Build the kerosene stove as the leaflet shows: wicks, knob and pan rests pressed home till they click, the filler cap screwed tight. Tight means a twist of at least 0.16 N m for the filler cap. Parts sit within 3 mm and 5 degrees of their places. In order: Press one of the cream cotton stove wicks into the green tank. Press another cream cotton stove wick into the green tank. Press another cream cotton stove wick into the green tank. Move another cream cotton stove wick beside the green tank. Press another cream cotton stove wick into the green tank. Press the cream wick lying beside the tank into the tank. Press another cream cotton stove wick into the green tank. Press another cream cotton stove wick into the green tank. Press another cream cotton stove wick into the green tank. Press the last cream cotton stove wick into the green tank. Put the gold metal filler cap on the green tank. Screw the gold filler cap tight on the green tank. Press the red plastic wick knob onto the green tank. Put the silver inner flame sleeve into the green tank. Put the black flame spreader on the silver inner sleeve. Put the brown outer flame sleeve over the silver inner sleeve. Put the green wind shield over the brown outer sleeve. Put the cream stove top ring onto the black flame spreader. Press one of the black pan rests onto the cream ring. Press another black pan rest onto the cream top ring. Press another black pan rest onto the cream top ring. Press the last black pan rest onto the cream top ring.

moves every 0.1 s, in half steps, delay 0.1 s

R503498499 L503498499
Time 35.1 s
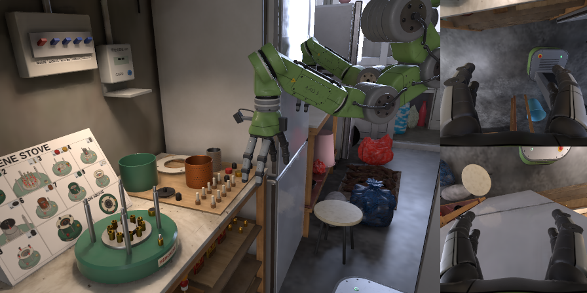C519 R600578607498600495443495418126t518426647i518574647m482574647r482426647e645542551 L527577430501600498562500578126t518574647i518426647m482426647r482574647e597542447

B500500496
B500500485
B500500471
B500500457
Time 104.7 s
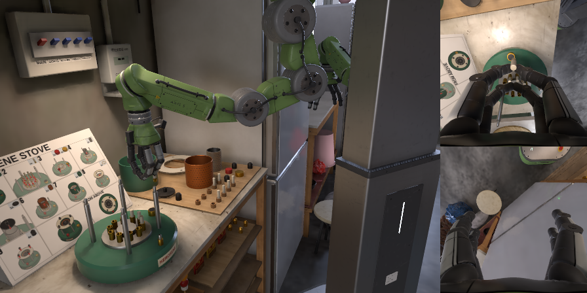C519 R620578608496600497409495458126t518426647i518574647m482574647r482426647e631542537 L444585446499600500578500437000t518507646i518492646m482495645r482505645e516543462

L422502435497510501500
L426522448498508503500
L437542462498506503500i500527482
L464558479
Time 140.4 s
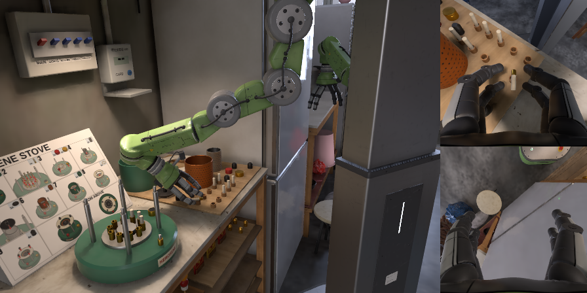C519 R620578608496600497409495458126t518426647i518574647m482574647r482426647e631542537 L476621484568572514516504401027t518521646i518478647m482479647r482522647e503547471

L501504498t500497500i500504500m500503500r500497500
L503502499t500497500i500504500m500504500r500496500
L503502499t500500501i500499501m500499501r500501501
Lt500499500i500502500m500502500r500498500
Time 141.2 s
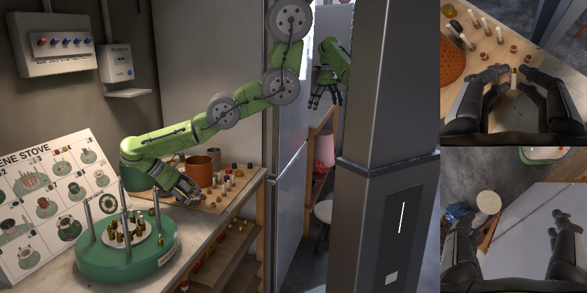C519 R620578608496600497409495458126t518426647i518574647m482574647r482426647e631542537 L476623484568572514516504401016t518517647i518485646m482485646r482515646e503548471

Lt500501500
hold
L503496499
hold
hold
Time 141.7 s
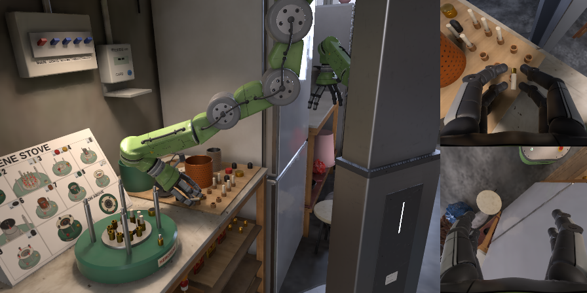C519 R620578608496600497409495458126t518426647i518574647m482574647r482426647e631542537 L476622484568572514516504401020t518518647i518482646m482482646r482517647e503548471

hold
Lm500503500r500497500
hold
Lm500503500r500496500
Lm500503500r500496499
Lm500504500r500496499
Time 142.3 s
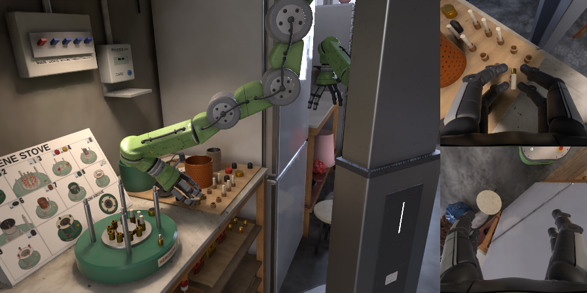C519 R620578608496600497409495458126t518426647i518574647m482574647r482426647e631542537 L476622484568572514516504401020t518518647i518482646m482485646r482514647e503548471

Lr500496499
Lm500504499r500496499
Lm500505498
Lr500496500
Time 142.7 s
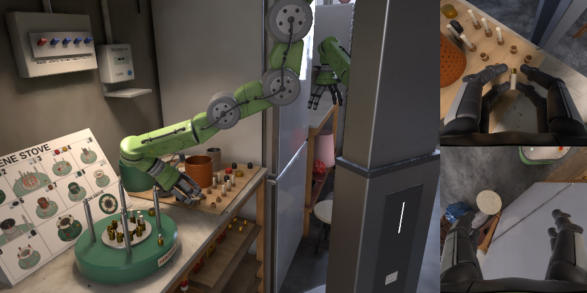C519 R620578608496600497409495458126t518426647i518574647m482574647r482426647e631542537 L476622484568572514516504401020t518518647i518482646m482488646r482511646e503548471

hold
Lr500496499
Lr500494498
hold
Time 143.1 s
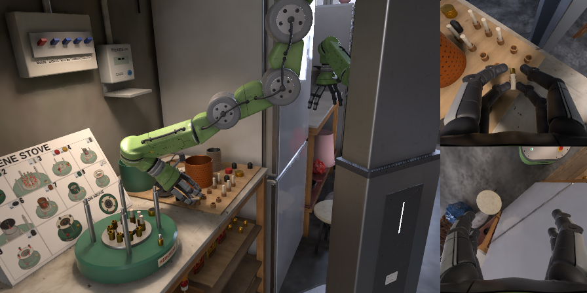C519 R620578608496600497409495458126t518426647i518574647m482574647r482426647e631542537 L476622484568572514516504401020t518518647i518482646m482488646r482511647e503548471

L501496498
L502492497
L504486498
L503486499
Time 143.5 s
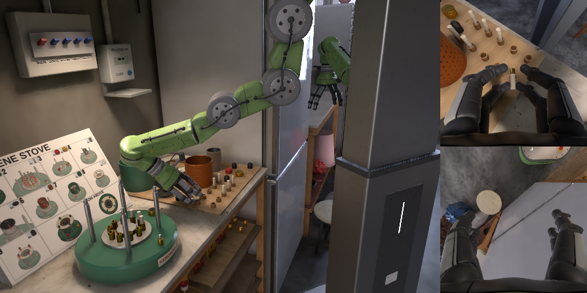C519 R620578608496600497409495458126t518426647i518574647m482574647r482426647e631542537 L476621484568572514516504401020t518518647i518482646m482488646r482510647e503547471

L500490500
hold
L503498499
hold
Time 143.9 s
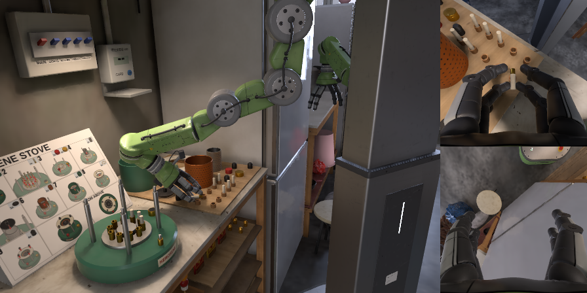C519 R620578608496600497409495458126t518426647i518574647m482574647r482426647e631542537 L476620484568572514516504401020t518518647i518482646m482488646r482510647e503546471

hold
hold
L498488499
L496478500503502499500
L496482500517516503500
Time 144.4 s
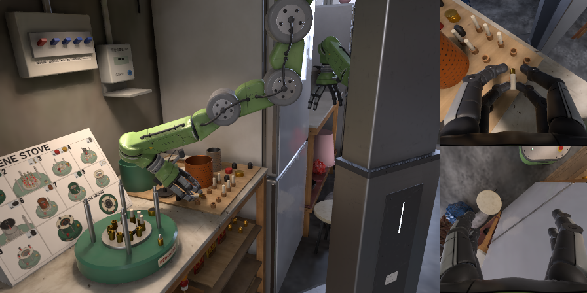C519 R620578608496600497409495458126t518426647i518574647m482574647r482426647e631542537 L475618484568572514516505401020t518518647i518482646m482488646r482510647e502544471

L498492499533534507500
L501498498551552511500
L503498499564566513500e497494501
L503498499570572515500e500500500
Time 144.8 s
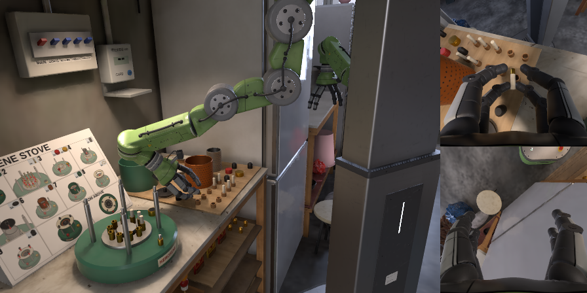C519 R620578608496600497409495458126t518426647i518574647m482574647r482426647e631542537 L475617483568572515480539410020t518518647i518482646m482488646r482510647e501542471

L503498499574574515500e500502500
L501498498576576516500
L501498498573576517500e502500501
L501498498573576517500e503504502
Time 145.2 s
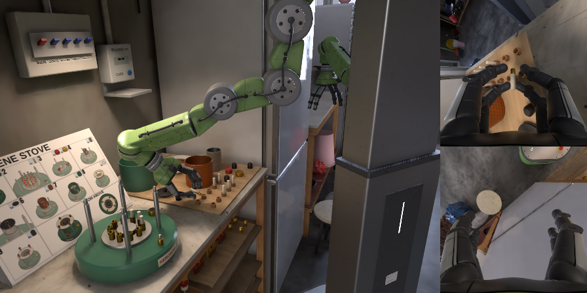C519 R620578608496600497409495458126t518426647i518574647m482574647r482426647e631542537 L474617483569571516437569466020t518518647i518482646m482488646r482510647e501542471

L503500499574578515500e502502501
L503498499576576516500e500500500
L503498499576576516500e503502499
L503498499573576517500e502502501
